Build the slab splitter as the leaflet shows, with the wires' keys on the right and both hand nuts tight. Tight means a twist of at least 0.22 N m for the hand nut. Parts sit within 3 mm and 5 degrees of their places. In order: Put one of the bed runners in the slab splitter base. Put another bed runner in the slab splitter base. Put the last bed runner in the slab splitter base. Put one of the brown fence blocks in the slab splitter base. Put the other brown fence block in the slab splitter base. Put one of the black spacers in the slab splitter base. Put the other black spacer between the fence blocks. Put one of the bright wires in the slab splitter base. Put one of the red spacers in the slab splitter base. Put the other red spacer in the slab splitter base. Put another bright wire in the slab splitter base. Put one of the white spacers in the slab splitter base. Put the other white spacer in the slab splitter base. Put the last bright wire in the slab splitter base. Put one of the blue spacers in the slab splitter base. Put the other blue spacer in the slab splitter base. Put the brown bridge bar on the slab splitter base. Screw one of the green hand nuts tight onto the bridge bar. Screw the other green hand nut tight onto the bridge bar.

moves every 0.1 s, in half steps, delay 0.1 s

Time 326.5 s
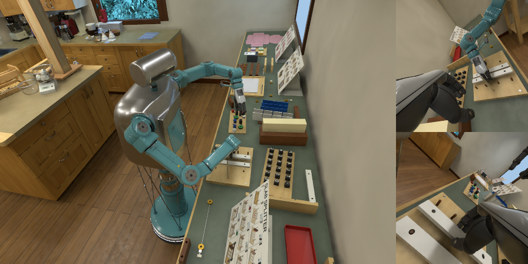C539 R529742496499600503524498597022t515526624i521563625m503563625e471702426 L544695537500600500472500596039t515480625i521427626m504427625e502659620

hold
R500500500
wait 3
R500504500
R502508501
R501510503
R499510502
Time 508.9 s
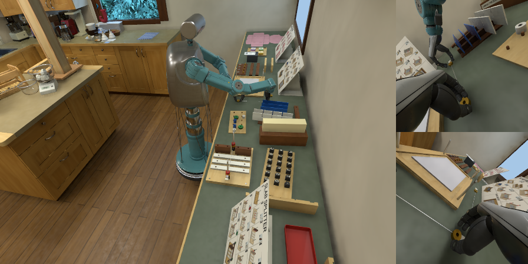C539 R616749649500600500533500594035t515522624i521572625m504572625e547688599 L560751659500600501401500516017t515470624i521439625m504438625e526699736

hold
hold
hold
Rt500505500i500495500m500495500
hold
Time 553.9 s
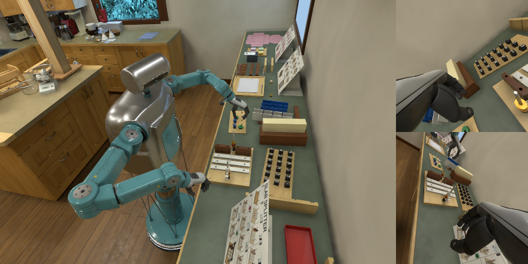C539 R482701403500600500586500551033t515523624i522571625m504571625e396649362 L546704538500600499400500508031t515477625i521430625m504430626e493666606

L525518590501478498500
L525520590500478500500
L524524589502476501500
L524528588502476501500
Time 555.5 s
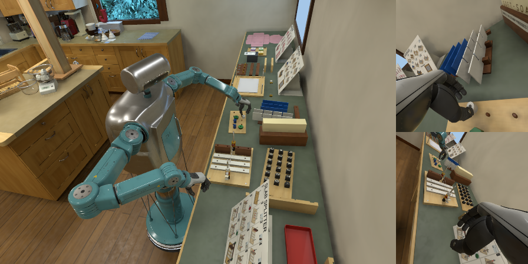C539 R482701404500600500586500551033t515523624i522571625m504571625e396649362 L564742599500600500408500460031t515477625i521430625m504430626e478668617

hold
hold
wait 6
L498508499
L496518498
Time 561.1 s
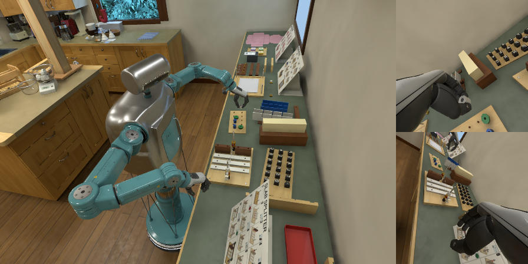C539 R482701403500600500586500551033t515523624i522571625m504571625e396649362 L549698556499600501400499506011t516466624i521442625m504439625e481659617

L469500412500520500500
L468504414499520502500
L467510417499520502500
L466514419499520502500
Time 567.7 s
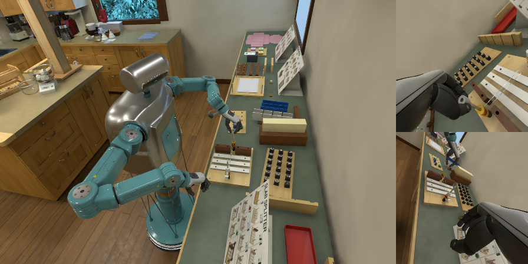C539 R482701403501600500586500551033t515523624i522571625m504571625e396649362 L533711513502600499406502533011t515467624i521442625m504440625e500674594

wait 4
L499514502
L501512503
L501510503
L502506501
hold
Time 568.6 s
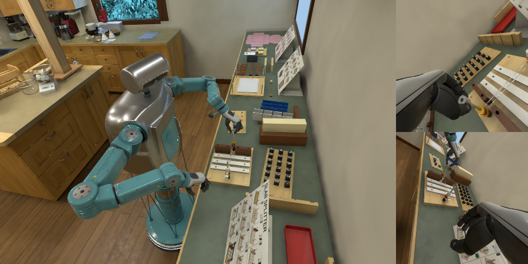C539 R482701403501600500586500551033t515523624i522571625m504571625e396649362 L533711513501600500406501533011t515467624i521442625m504440625e501674594

hold
hold
hold
hold
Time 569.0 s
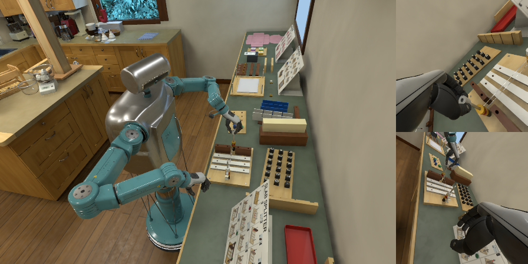C539 R482701403500600500586500551033t515523624i522571625m504571625e396649362 L533712513500600500406500533011t515467623i521442625m504440625e501674594

hold
Lt501486496
R500500500 L501498503
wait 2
L500500500
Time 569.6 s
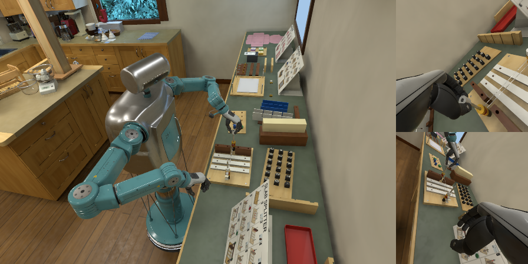C539 R482701403500600500586500551033t515523624i522571625m504571625e396649362 L533712513500600500406500533011t516467624i521442625m504440625e500674594

hold
hold
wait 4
L500506500
L500512500
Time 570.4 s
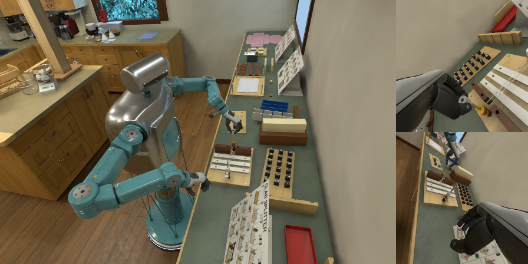C539 R482701403500600500586500551033t515523624i522571625m504571625e396649362 L533712513501600500406501533011t516467624i521442625m504440625e501674594

L500516500
L500514500
L500508500
hold
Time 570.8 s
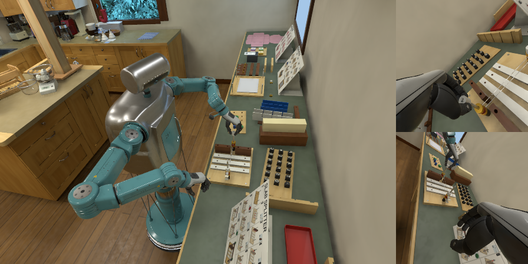C539 R482701403500600500586500551033t515523624i522571625m504571625e396649362 L533715513500600500406500533011t516467624i521442625m504440625e500675594

L500502500
hold
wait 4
Lt499486495i500507497m500508497
hold
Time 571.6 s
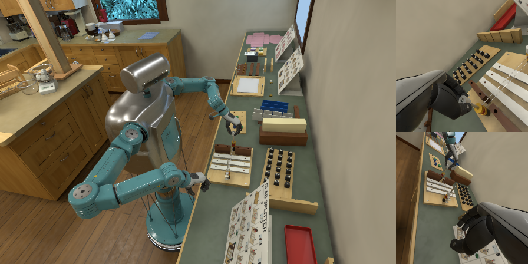C539 R482701403500600500586500551033t515523624i522571625m504571625e396649362 L533715513500600500406500533011t516467624i521442625m504440625e500676594

hold
L500516500
L500534500
L500542500
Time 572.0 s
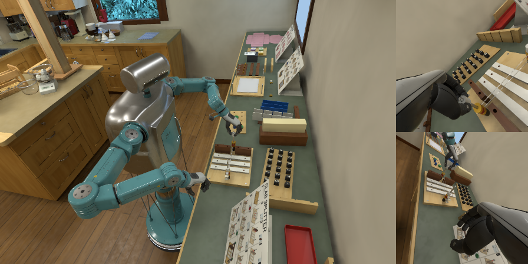C539 R482701403500600500586500551033t515523624i522571625m504571625e396649362 L533717513500600500406500533010t515467624i521442625m503440625e500676594

L500542500
L499542502
L499538502
L501524503
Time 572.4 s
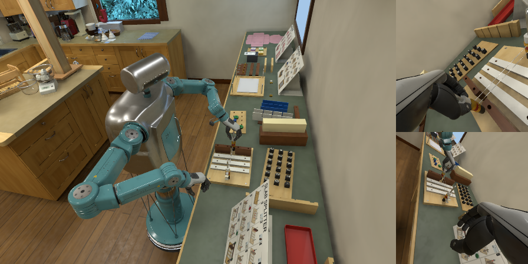C539 R482701403500600500586500551033t515523624i522571625m504571625e396649362 L533726513500600500406500533010t515467624i521442625m503440625e498680594

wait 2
L499500502
Lt499490497i500505498m501506497
Lt500497499i500502499m500502499
Lt500501500i500499500m500499500
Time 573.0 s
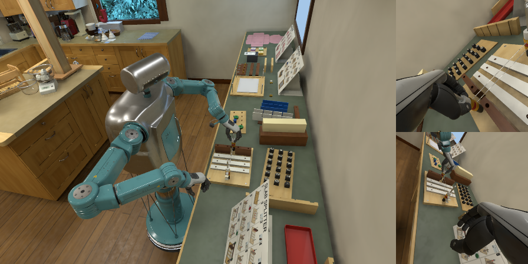C539 R482701403500600500586500551033t515523624i522571625m504571625e396649362 L533728513501600500406501533010t516466623i522442625m503440625e497681594

Lt500501500m500499500
Lt499502500i500498500m500498500
Lt500502500i500498500m500498500
Lt499506500i500493500m500493500
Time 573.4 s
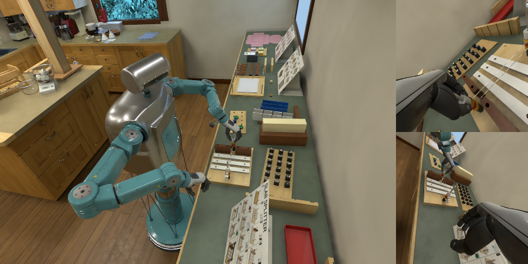C539 R482701403500600500586500551033t515523624i522571625m504571625e396649362 L533728513500600500406500533014t516468624i522440625m503438625e497681594

Lt500507500i499491500m500492500
Lm501494500
Lt500503501
L500496500i500499501
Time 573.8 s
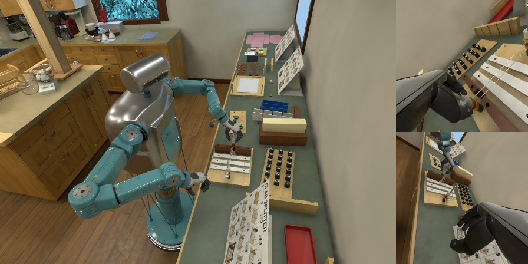C539 R482701403500600500586500551033t515523624i522571625m504571625e396649362 L533728513500600500406500533029t515475624i521431625m503431625e497681594

L501472498e508482501
L503446499e515472500
L501436498e515470500
L500436500
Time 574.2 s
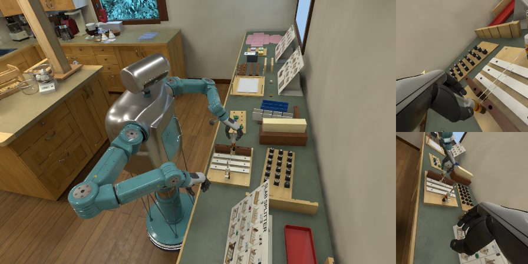C539 R482701403500600500586500551033t515523624i522571625m504571625e396649362 L533723513501600500406501533031t515476625i521430626m504430625e498678594

L500434500
L500440500
L501464498
L501488498
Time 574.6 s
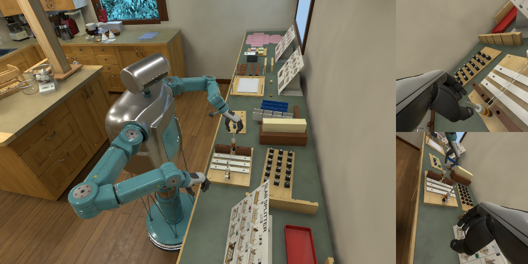C539 R482701403500600500586500551033t515523624i522571625m504571625e396649362 L533709513501600500406501533031t515476625i521430626m504430625e501673594

hold
hold
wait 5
B500502500
B501507501
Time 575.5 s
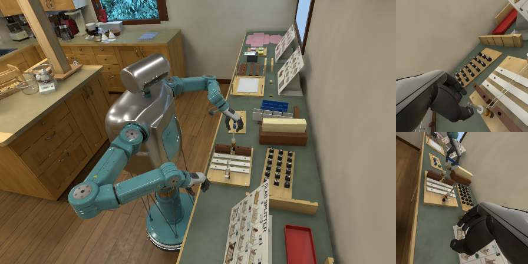C539 R482701403500600500586500551033t515523624i522571625m504571625e396649362 L533708513500600500406500533031t515476625i521430626m504430625e502672593

B502515503
B502524504
L502500505 B503532505
B504539507
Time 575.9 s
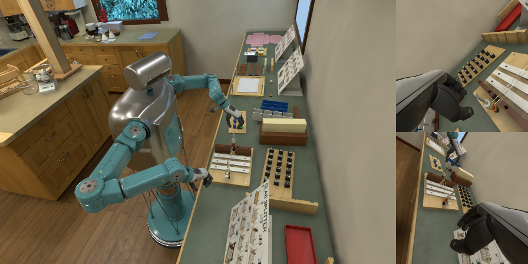C539 R486701411500600500586500552033t515523624i522571625m504571625e399649368 L535708521500600500405500532031t515476625i521430626m504430625e503672600

B505546508
B505552508
B505557509
B505561510
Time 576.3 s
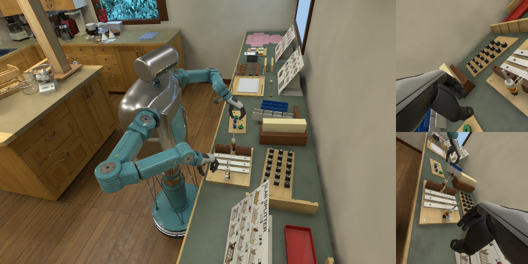C539 R495701434500600500584500554033t515523624i522571625m504571625e409649386 L542707545500600500405500530031t515476625i521430626m504430625e507672621

B506564511
B506566511
B507567512
B507568512
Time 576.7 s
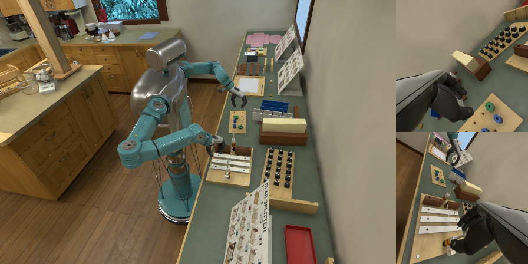C539 R506701464500600500583500556033t515523624i522571625m504571625e421649413 L549707577500600500404500527031t515476625i521430626m504430625e511672651

B506567511
B506565511
B506562510
B505558510
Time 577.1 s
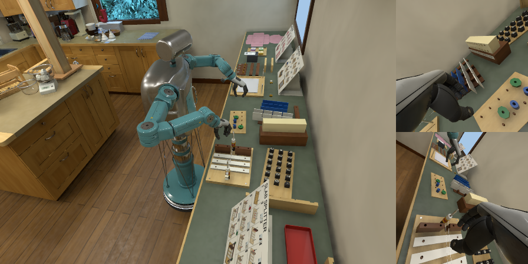C539 R516701496500600500580500559033t515523624i522571625m504571625e434649442 L555707610500600500403501523031t515476625i521430626m504430625e515672683

B505553509
B505548508
B504542507
B503535506
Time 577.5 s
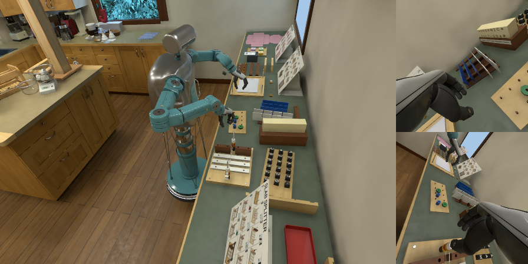C539 R524701521500600500579500562033t515523624i522571625m504571625e443649466 L560708636500600500402500521031t515476625i521430626m504430625e518672709

B503527504
B502519503
B501510502
B501504501
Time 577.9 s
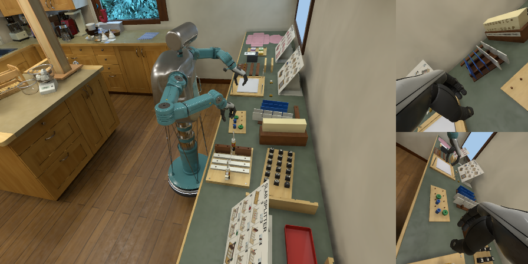C539 R527701533500600500578500562033t515523624i522571625m504571625e447649479 L561708648500600500402500519031t515476625i521430626m504430625e519672723

B503508503
B507518507
B512529512
B515538516
